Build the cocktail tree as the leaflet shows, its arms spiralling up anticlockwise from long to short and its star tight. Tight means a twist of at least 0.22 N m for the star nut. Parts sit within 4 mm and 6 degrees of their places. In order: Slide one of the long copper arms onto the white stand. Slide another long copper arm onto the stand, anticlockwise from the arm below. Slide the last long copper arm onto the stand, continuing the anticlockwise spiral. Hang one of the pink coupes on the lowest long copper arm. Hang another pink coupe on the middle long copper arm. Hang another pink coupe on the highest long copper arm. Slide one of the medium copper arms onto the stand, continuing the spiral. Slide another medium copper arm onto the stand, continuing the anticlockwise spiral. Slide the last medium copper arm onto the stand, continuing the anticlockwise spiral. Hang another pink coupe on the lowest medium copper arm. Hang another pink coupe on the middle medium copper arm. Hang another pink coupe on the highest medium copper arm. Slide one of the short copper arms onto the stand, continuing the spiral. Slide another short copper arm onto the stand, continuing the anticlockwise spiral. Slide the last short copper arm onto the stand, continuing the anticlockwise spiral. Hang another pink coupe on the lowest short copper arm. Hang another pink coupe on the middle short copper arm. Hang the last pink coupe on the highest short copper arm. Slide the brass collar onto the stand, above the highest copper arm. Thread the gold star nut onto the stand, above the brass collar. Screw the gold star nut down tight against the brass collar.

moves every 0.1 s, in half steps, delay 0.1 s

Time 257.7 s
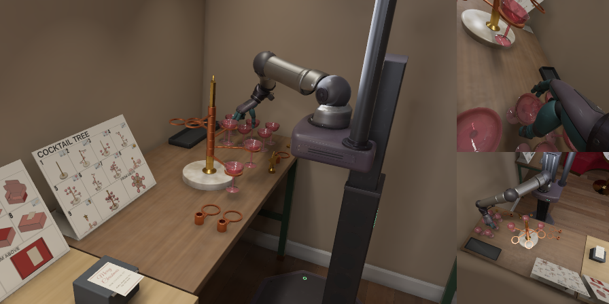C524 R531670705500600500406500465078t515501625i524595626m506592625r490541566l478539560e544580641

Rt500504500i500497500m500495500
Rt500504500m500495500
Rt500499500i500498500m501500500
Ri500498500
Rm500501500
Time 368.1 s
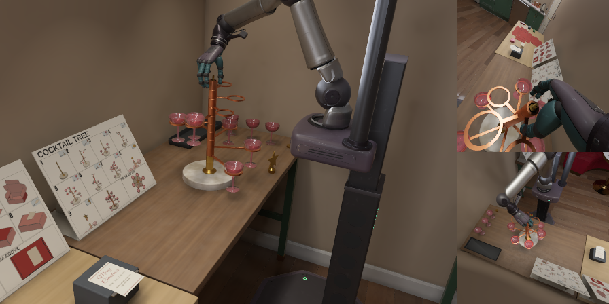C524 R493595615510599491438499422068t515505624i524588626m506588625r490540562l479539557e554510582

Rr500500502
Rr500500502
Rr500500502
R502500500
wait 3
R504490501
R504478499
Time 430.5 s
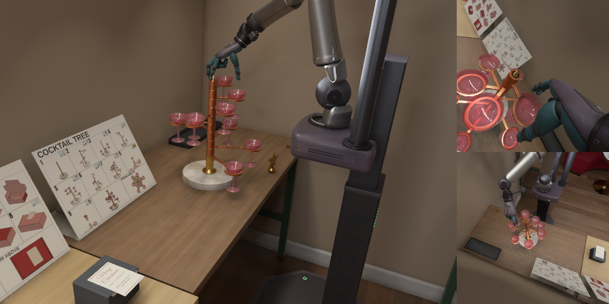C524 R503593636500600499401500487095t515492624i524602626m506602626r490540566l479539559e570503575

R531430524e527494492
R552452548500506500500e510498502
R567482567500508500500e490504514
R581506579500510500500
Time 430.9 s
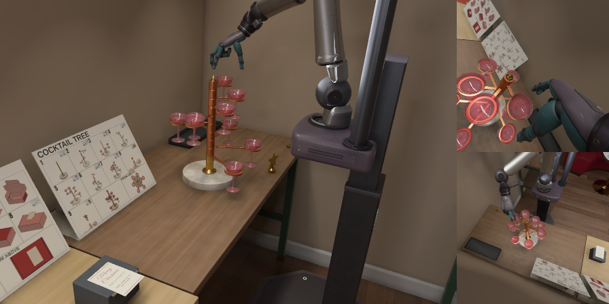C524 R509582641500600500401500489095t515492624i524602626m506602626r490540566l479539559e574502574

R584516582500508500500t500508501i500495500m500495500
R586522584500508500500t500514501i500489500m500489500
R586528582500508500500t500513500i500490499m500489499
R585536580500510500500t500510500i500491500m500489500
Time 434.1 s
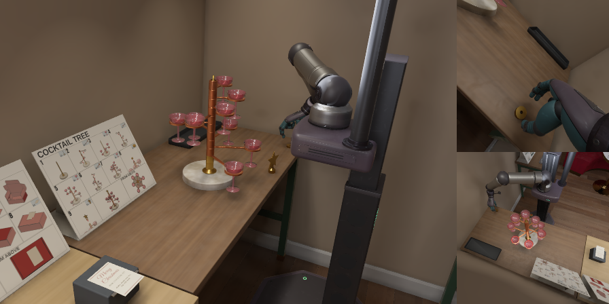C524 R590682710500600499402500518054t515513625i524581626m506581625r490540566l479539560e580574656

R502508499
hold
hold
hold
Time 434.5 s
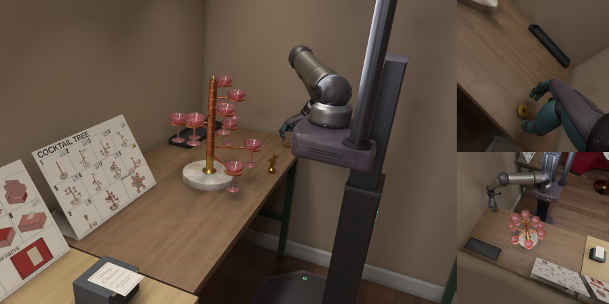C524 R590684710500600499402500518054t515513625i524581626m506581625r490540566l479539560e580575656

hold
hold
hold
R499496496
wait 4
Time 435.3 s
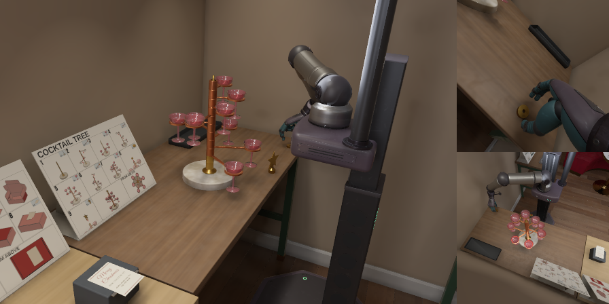C524 R590684710500600499402500518054t515513625i524581626m506581625r490540566l479539560e580574656

R503502497
R503506497
R501512496
R501518496
R501522496
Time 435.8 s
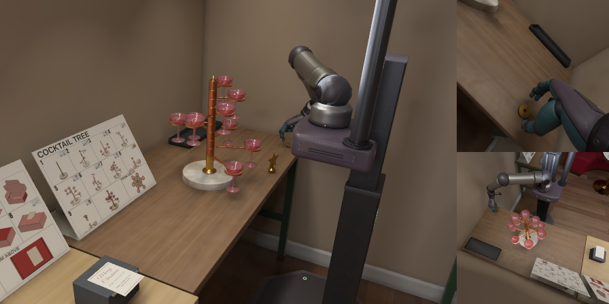C524 R590685710500600499402500518054t515513625i524581626m506581625r490540566l479539560e580575656

R500526498
R499526498
R499522498
R499516498
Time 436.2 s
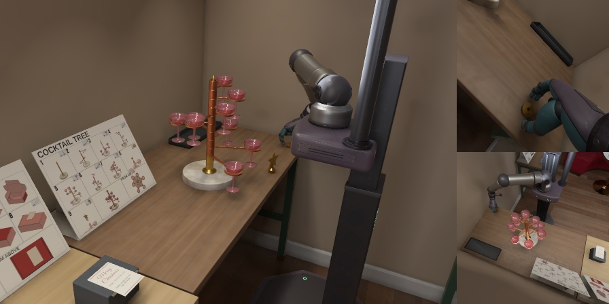C524 R590690710500600499402500518054t515513625i524581626m506581625r490540566l479539560e581579657

R499510498
hold
hold
hold
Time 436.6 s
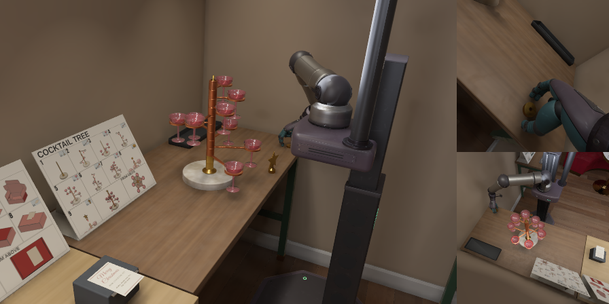C524 R590692710500600499402500518054t515513625i524581626m506581625r490540566l479539560e581580657

R502500499t500501500m500499500
R503502497t500506500i500497500m500497500r500500499l500500499
Rt500505500i500495500m500495500r500499500l501500500
Rt500505500m500495500r500499500
Rt500504500i500495500m500495500
Rt500504500i500494500m500495500r500501500
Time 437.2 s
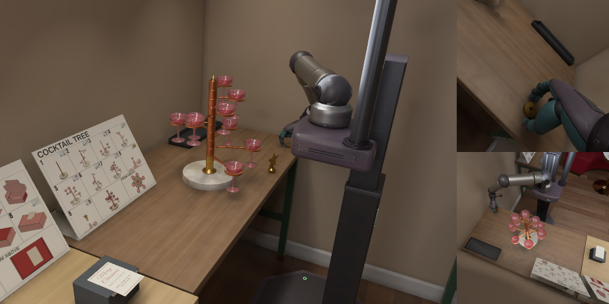C524 R590692709500600499402500518045t515517625i524577626m506577625r490540566l479539559e581580657

Rt500504500i500494500m500495500
Rt500505500i500494500m500495500
Rt500506500i500494500m500495500
Ri500494500m500495500
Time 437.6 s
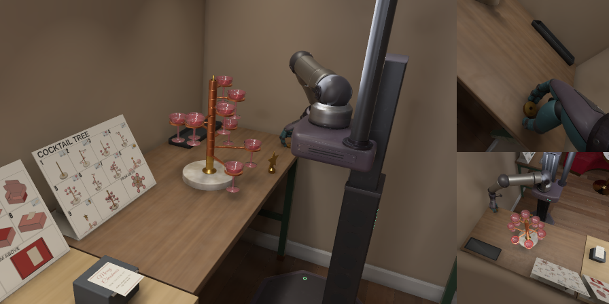C524 R590692709500600499402500518037t515518625i524569626m506571625r490540566l479539560e581580657

Rt500507500i500494500m500495500
Rt500507499i500494499m500495500
Rt500508499i500493499m500495500
Rt500503499i500499500m500495500
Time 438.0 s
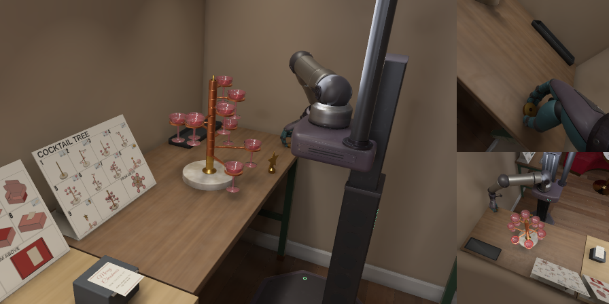C524 R590692709500600499402500518026t515523625i524563626m506565626r490540566l479539560e581580657

Rt500505499i500498500m500499500
Rt500511498i499496499m500497499r500500498l500500499
R500500498t501517496i499494498m500495498r500500497l500500497
R500496498t501518496i499493497m500494497
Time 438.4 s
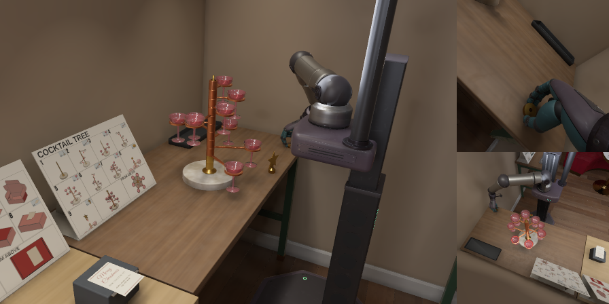C524 R590692709500600499402500518024t515524625i524562626m506564626r490540565l479539558e581580657

R500490498i499492497m500493497r500500497l500500497
R500484498m500492497r500500497l500500498
R500478500l500500498
R500476498i498492498r500500497l500501498
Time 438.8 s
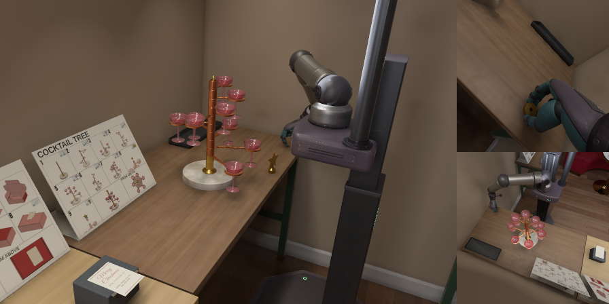C524 R590691710500600499402500518024t515525625i524562625m506564625r490540561l479540555e581579657

R500474498
R500474498t502517496r500501497l500501498
R500474498
R500476498r500501498l500501498
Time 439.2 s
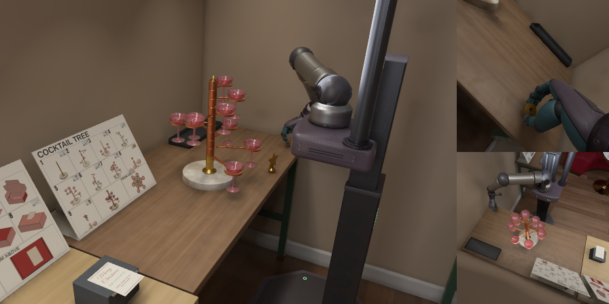C524 R590687710500600499402500518024t515525625i524562625m507564625r490541558l479541553e581576656

R500480498e492492498
hold
Rr500501499l500500499
hold
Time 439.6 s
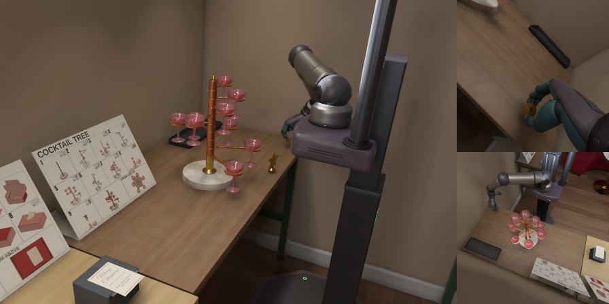C524 R590684710500600499402500518024t515525625i524562626m507564625r490542557l478542551e580574656

hold
R501494496
R501488496
R500480494
R498472493
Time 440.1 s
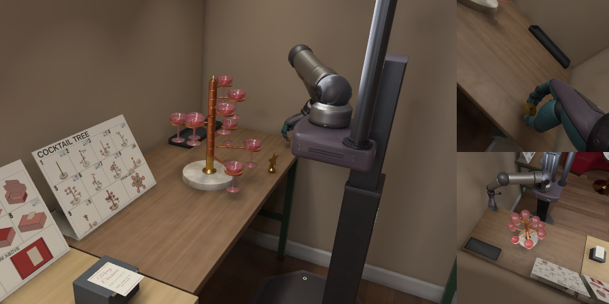C524 R590683709500600499402500518024t515525625i524562626m507564625r490542556l478541551e579573656

R498462491
R496452491500498500500
R495442488
R493432488
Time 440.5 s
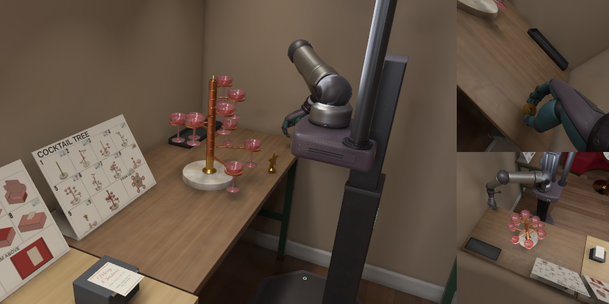C524 R590677708500600499402500517024t515525625i524562626m507564625r490542556l478541551e578569655

R491424485500498500500e479446478
R490416483e477442476
R485412480500498500500e474438471
R481408479500496500500e475434467
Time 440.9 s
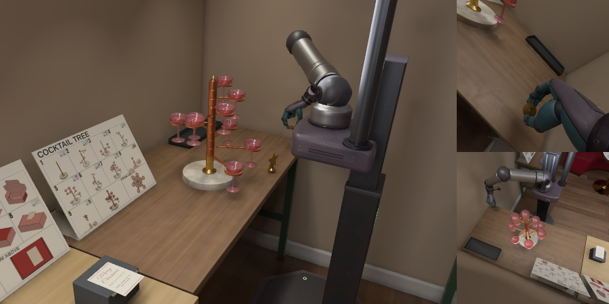C524 R587662706500600500401500516024t515525625i524562626m507564625r490542556l478541551e574556650

R477408478e476434465
R473408475500496500500e477436461
R470410474500496502500e476436459
R466414471500496500500e475440454
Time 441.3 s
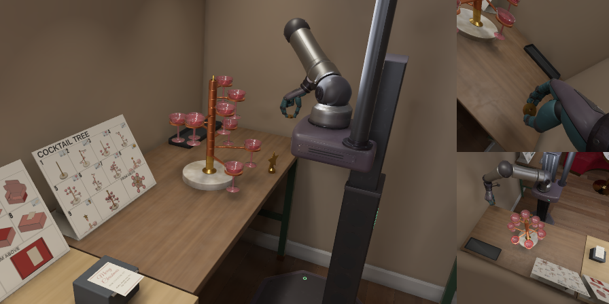C524 R584649703500600500401500514024t515525625i524562626m507564625r490542556l478541551e571548645

R459416467498494500500e474440450
R454418463e473440445
R450418460500494500500e474440442
R447422457500494500500e474442440
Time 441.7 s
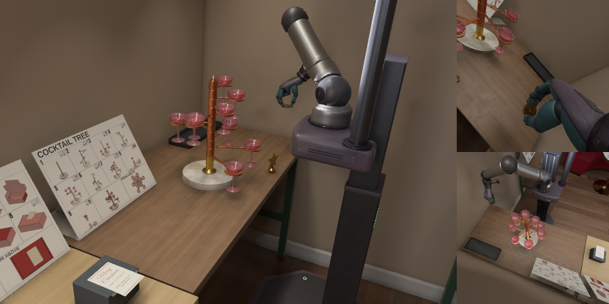C524 R577635697500600499401500512024t515525625i524562626m507564625r490542556l478541551e566537637

R445426457500494500500e475446438
R443430456500494502500t503516496r499501499e479450437
R441432458500494502500
R441432458500492500500
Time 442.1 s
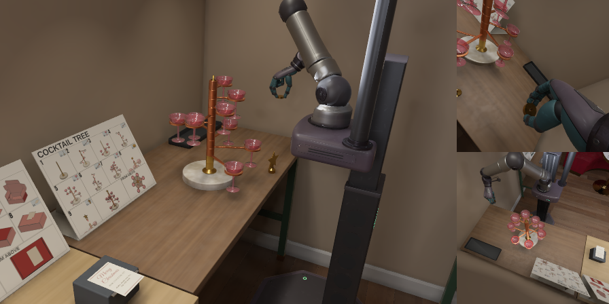C524 R567623691500600500400500508024t516525625i524562626m506564625r490543556l478541551e562527626

R441432458500492500500
R441432458500492500500
R442434460
R442434460498494500500e493468438
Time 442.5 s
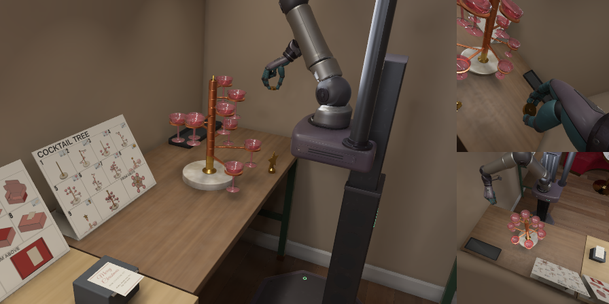C524 R556611684500600500400500504024t516525625i524562626m506564625r490543556l478541551e560520615

R442434462498494500500
R442434462498492500500
R442434460500494502500
R443434458500494502500t500516496
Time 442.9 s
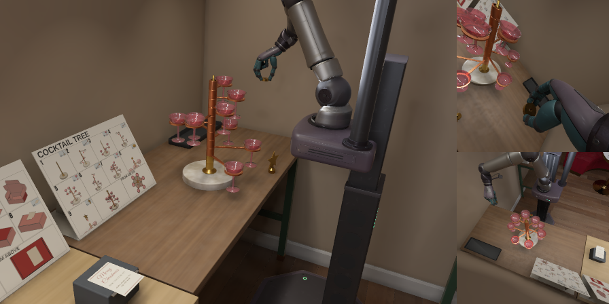C524 R546600678501600499400501500024t517525625i524562626m506564625r490543556l478541551e559514604

R440436453500494502500
R438440453500492500500
R437444449500492500500e510478445
R439448447500492500500
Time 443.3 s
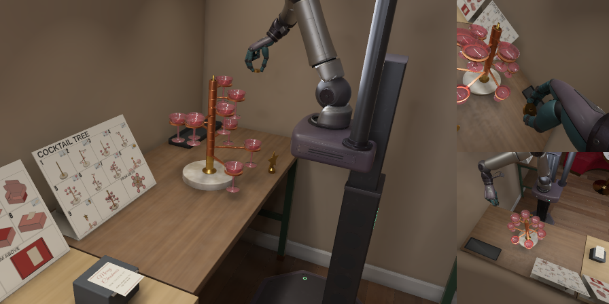C524 R535590670500600499400500496023t516525625i524562626m506564625r490543556l478541551e562509594

R441454441500492500500
R442460438500492502500
R441464431500492502500
R440468427500492502500
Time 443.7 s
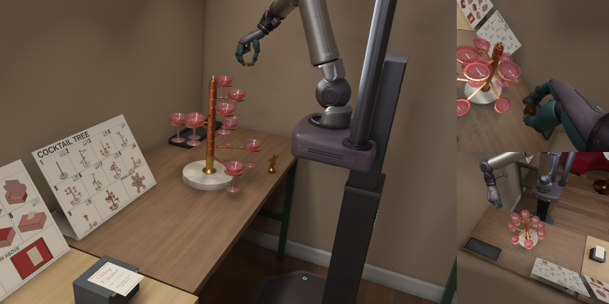C524 R523582659500600499400500491023t516525625i524562626m506564625r490543556l478541551e566505583

R441476425500492500500
R443482423500492500500
R446490420500492500500e533488461
R449494419500492500500e532490465
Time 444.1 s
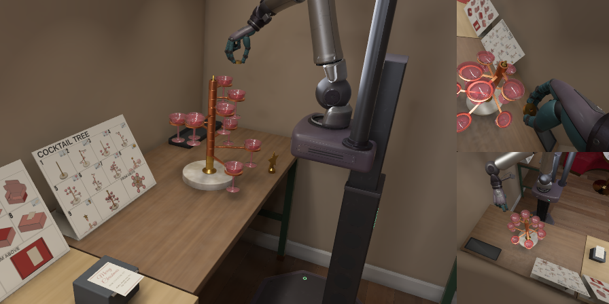C524 R513578646500600499401500486023t516525625i524562626m506564625r490543556l478541551e572502576

R451498417500492500500
R453500418500492500500
R453500420
R454502422500494502500
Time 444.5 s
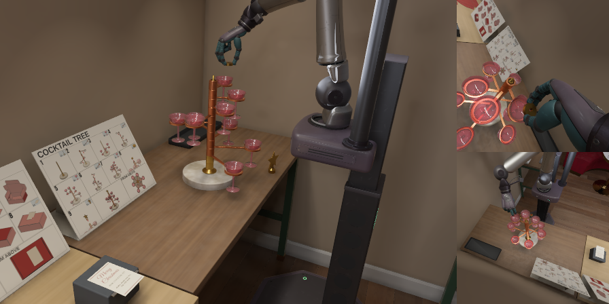C524 R504579632500600499402500482023t516525625i524562626m506564625r490543556l478541551e578501572

R456504429
R461508434
R467510444
R473510452
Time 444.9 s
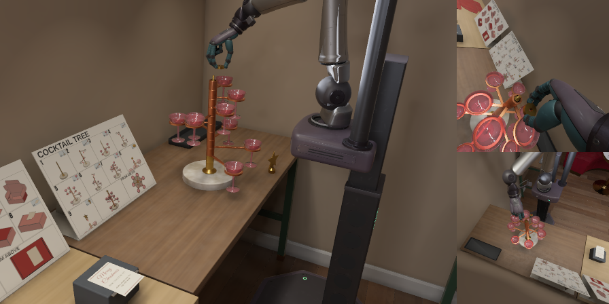C524 R497580621500600499402500480023t516525625i524562626m506564625r490543556l478541551e581500570

R479508462
R483508469
R489506479
R493504486
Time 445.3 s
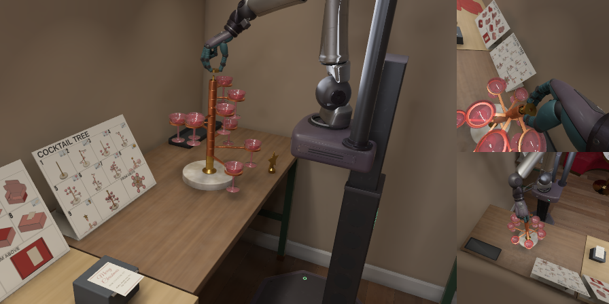C524 R494581615500600499402500480023t516525625i524562626m506564625r490543556l478541551e582500569

hold
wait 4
R504500501
R506500501
hold
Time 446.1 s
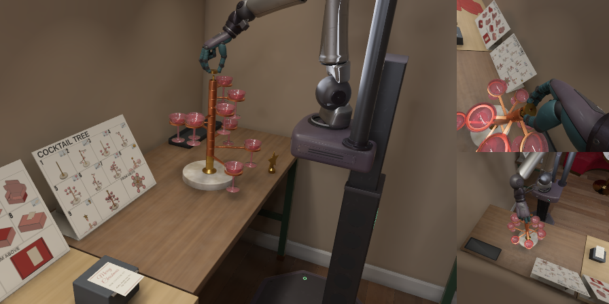C524 R493582614500600499402500480023t516525625i524562626m506564625r490543556l478541551e582500569

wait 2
R503500503
R503502503
R505504503
R506506501
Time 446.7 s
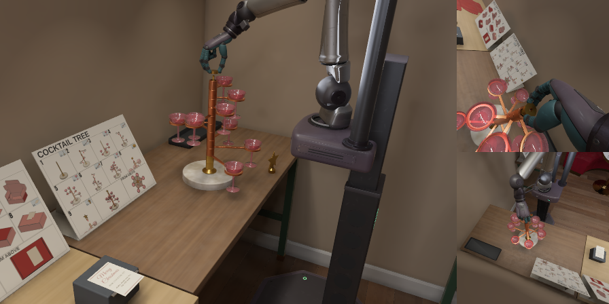C524 R493582615500600499402499480023t516525625i524562626m506564625r490543556l478541551e581500569

R506506501
R504504501
hold
R502500500
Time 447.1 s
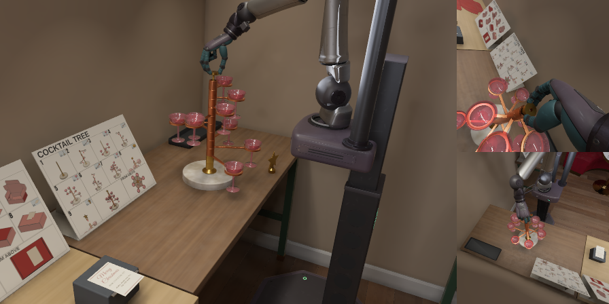C524 R493584615500600499402499480023t516525625i524562626m506564625r490543556l478541551e581500569

hold
hold
hold
R500498500
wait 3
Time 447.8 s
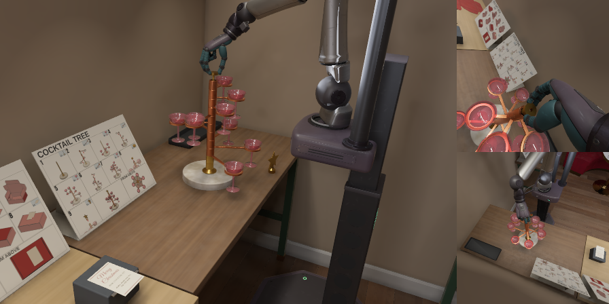C524 R493584615500600499402500480023t516525625i524562626m506564625r490543556l478541551e581500569

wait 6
R502500499
R502502499
R502504499
R502504500
R502504500
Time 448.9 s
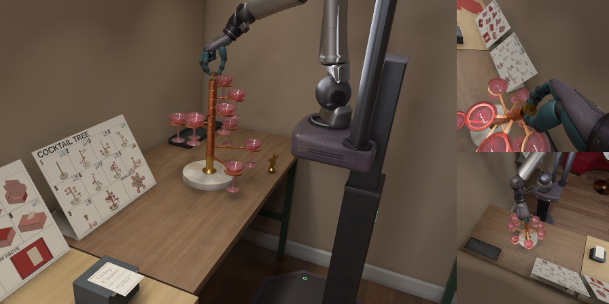C524 R493584615500600499402500480023t516525625i524562626m506564625r490543556l478541551e580500569

R502504500
R502506499
R504506501
R504506501
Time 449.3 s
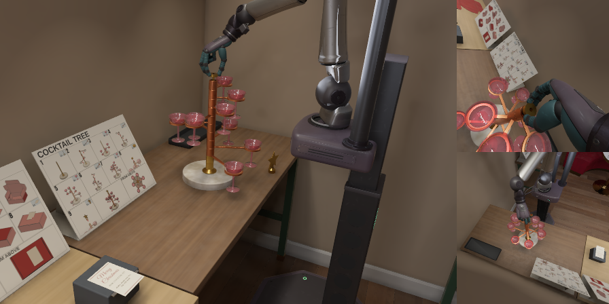C524 R493585614500600499402500480023t516525625i524562626m506564625r490543556l478541551e580500569

R504506501
hold
hold
Rt500515496m499491496
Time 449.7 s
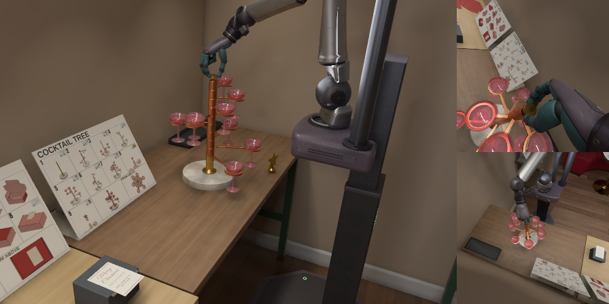C524 R493587615500600499402500480023t516525625i524562626m506564625r490543556l478541551e579500569

hold
hold
R502502500
R504504501
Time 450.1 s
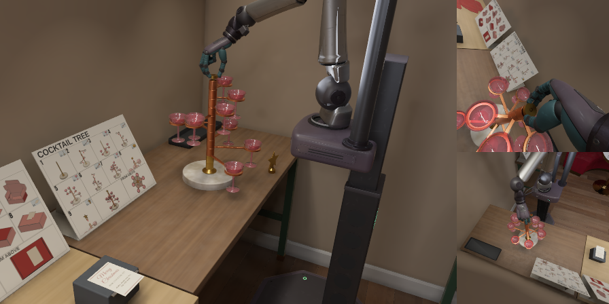C524 R493587614500600499402500480023t515524624i524562625m506564625r490543556l478541551e579500569

R504506501
R504508501
R504508501
R504508501
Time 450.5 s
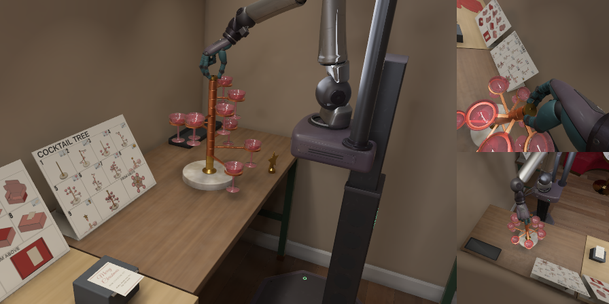C524 R493588614500600499402500480023t515524624i524562625m506564625r490543556l478541551e579501570

hold
R504504501
hold
hold
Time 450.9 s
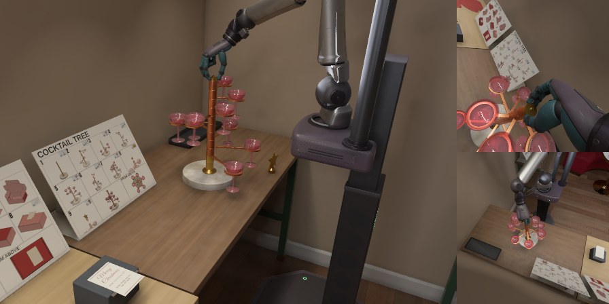C524 R493589614500600499402499480023t515524624i524562625m506564625r490543556l478541551e578501570

hold
Rt500508499i500496499m500496499
Rt500499500i500499500m500499500
Rt500498500i500502500m500502500
Rt500496500i499504500m500504500
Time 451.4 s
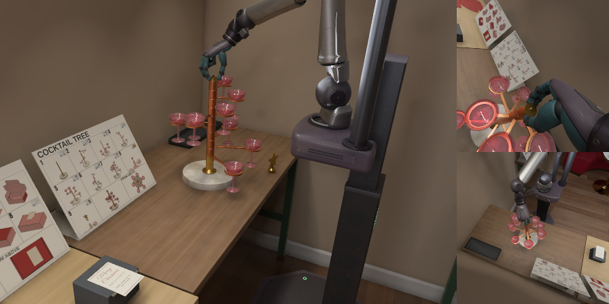C524 R493589614500600499402499480025t515523625i524562626m506564625r490543556l478541551e578501570

Rt500491500i500513500m500512500r500499502l500499501
R502500500t500489500i500517500m500516500r501497503l501497503
Rt500494500m500511500r500498506l501498505
Ri500506500r500499504
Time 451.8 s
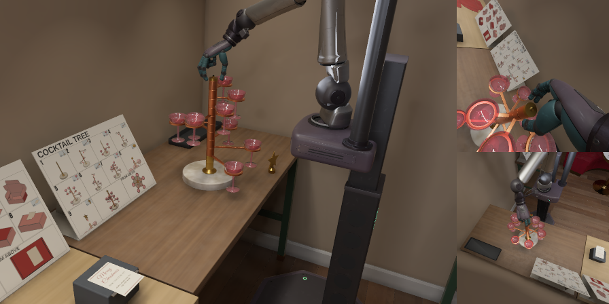C524 R493589615500600499402500480051t515513625i524579626m506580625r490540559l479539554e578501570

Rt500501500m501500500
Ri500499500r500500502l500501503
Rr500500502
Rr500500502l500500503
Rr500500502
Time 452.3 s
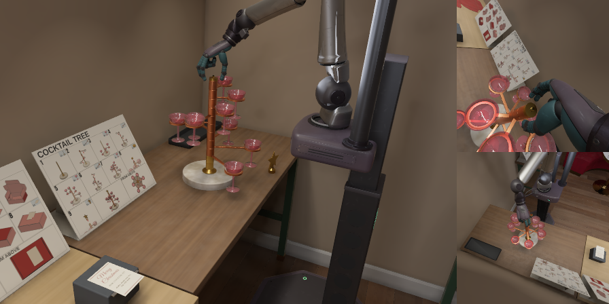C524 R493589615500600499402500480051t515514625i524579626m507580625r490540563l478540558e578501570

Rr500500502
Rr500500502
hold
R504498501
R504490501
R504480501
R502464500
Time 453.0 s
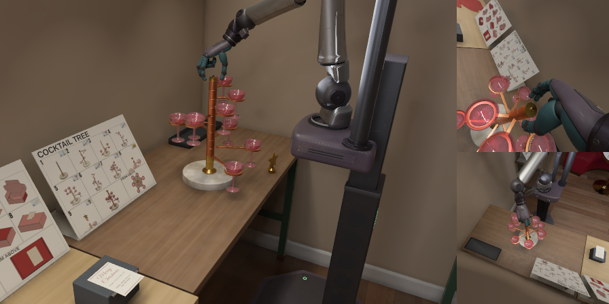C524 R493589615500600499402500480051t515514625i524579626m507580625r490540566l478539559e579501570

R504450501500498500500
R514438510500494500500
R527434522500486500500
R549454544500476500500e495500503
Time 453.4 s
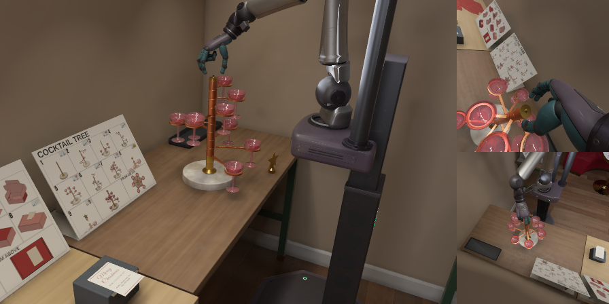C524 R493582615500600499402500479051t515514625i524579626m507580625r490540566l478539559e582500570

R565482560500466500500
R577504571500460500500
R581514577500458500500
R583520577500458500500
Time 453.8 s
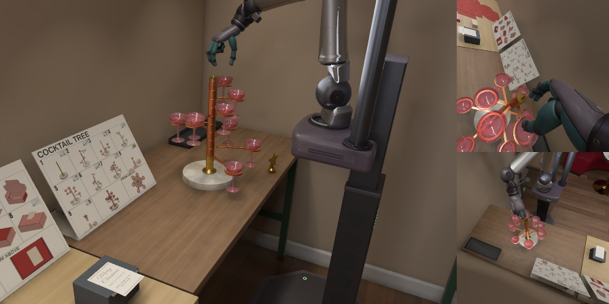C524 R504577625500600500408500460051t515514625i524579626m507580625r490540566l478539559e577501572

R584524575500458500500
R579526570498458500500
R575528563498456500500
R572532556500456500500e446528558
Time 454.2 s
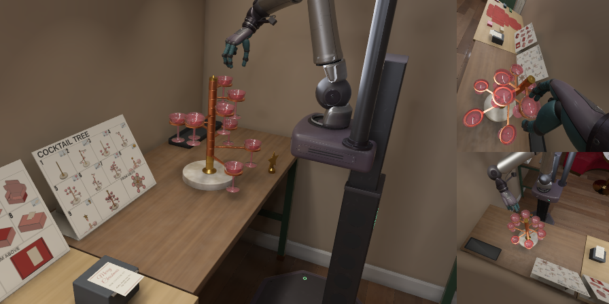C524 R516580636500600500419500441051t515514625i524579626m507580625r490540566l478539559e569503578

R570536549500456500500
R568540540500458500500
R566544532500458500500
R559548526500458500500
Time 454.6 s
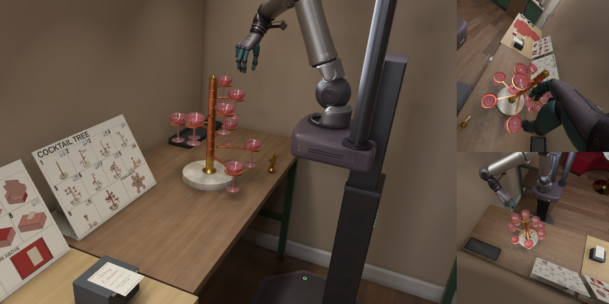C524 R528586645499600499437499422051t515514625i524579626m507580625r490540566l478539559e561508588

R555554518500458500500
R550560513500456498500e489520543
R548562506500456498500e506512541
R548564498500456500500e515508537
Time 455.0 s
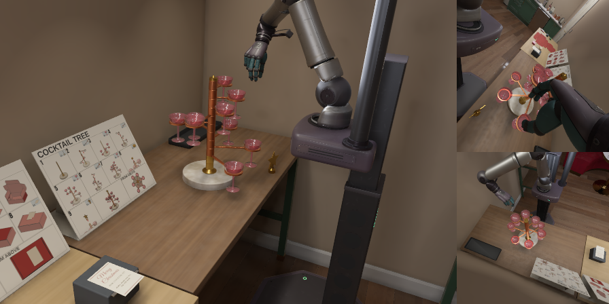C524 R538596649499600499458499409051t515514625i524579626m507580625r490540566l478539559e558511596

R546566491500458500500e516504533
R545570487500458500500e519504532
R541570486500458500500e523504533
R539572485500458500500e526504536
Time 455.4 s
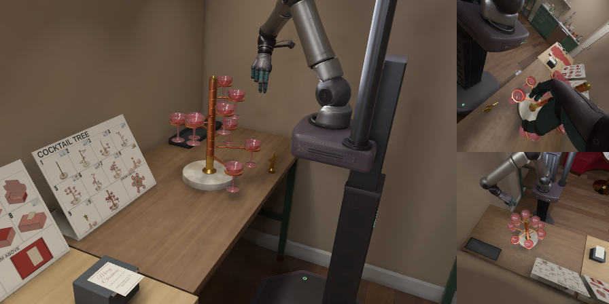C524 R545607648500600499483499402051t515514625i524579626m507580625r490540566l478539559e560513602

R537570485500458500500e526506536
R537572485500456500500e531508541
R535576484500456500500e543510550
R533576486502458500500e553514559
